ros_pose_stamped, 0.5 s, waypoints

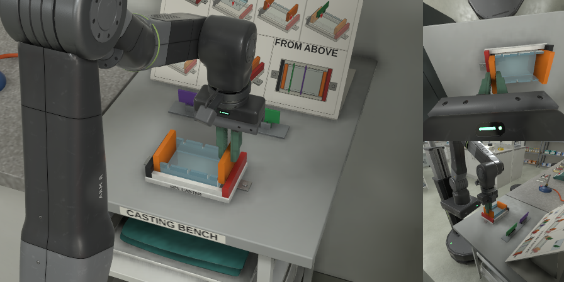R 479 -138 72, 0 0 -100, 15 99 0, 11. Camera -337 -301 815, 74 18 -65, 22 -98 -1
pose: {position: {x: 0.4792, y: -0.1376, z: 0.0720}, orientation: {x: 0.073, y: 0.997, z: 0.001, w: 0.001}}
gripper: {position: 0.0112}

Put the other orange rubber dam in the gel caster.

pose: {position: {x: 0.4784, y: -0.1370, z: 0.0643}, orientation: {x: 0.073, y: 0.997, z: 0.001, w: 0.000}}
gripper: {position: 0.0076}
